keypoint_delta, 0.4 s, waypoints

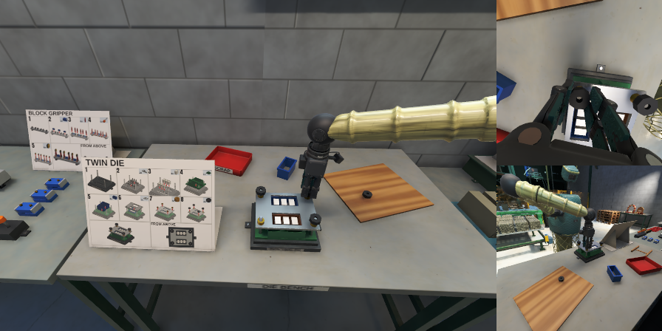R 209 519 533, 0 100 0, -19 0 -98, 31. Base. Camera 659, 0 62 79, 100 0 0

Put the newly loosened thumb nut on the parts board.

R501496500465501482532500518 B500500500
